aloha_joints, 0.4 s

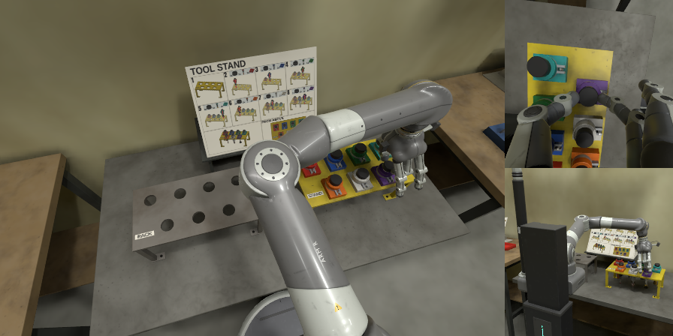R joints -16 76 -92 99 47 90 68, 509 -390 207, -1 -24 -97, -100 -2 2, 32, tips 0 -29 175, 30 95 176, 0 26 177, -30 96 176. Torso joints 751. Base. Camera 222 151 839, 52 -14 -84, -27 -96 0
[-0.276, 1.332, -1.604, 1.736, 0.827, 1.573, 1.193, 0.21, 0.000, -0.029, 0.175, 0.030, 0.095, 0.176, 0.000, 0.026, 0.177, -0.030, 0.096, 0.176, 0.751, 0.000, 0.000, 0.000]

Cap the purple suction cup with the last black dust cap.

[-0.278, 1.339, -1.598, 1.742, 0.839, 1.565, 1.194, 0.11, 0.000, -0.022, 0.173, 0.030, 0.095, 0.176, 0.000, 0.016, 0.174, -0.030, 0.096, 0.175, 0.750, 0.000, 0.000, 0.000]
